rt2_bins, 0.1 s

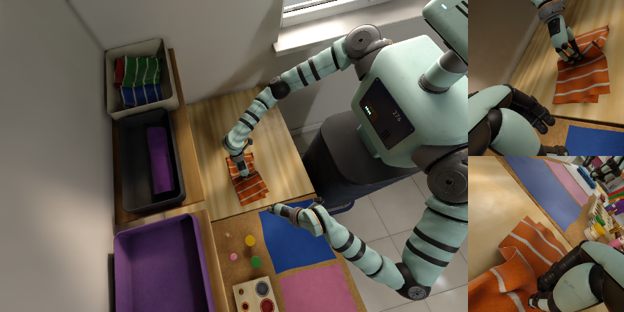R 512 -49 20, 0 0 -100, -8 100 0, 0, tips 12 30 105, 17 42 105, 4 43 105. L 430 164 123, 0 0 -100, -79 61 0, 26, tips 13 -20 104, 18 -59 105, 3 -58 105. Base. Camera 575 251 955, -4 -40 -92, -97 24 -7

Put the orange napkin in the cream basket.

0 128 128 132 128 128 128 255 128 128 128 128 128 128 128 128 128 128 128 128 128 128 128 172 128 128 128 128 128 128 128 128 128 128 128 128
